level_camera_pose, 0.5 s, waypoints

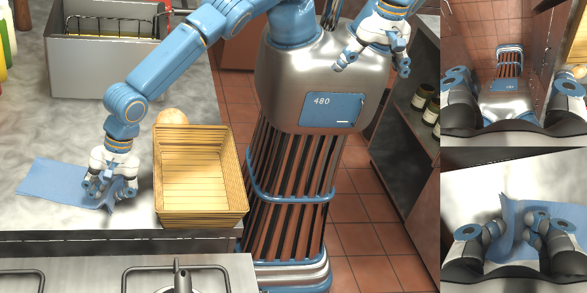R -150 798 787, -13 97 -20, -99 -11 11, 22, tips 0 -22 112, 15 23 115, -15 23 115. L 388 487 927, 0 100 0, -99 0 -12, 115, tips 0 72 116, 15 -71 117, -15 -71 117. Camera 825, 8 63 77, 99 -12 0
R463700447487597480401489511022t500500500i500500500m500500500 L597622482500600500401500488115t500500500i500500500m500500500

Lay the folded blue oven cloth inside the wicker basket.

R464699447485598484402488516019t500501505i500497503m500496503
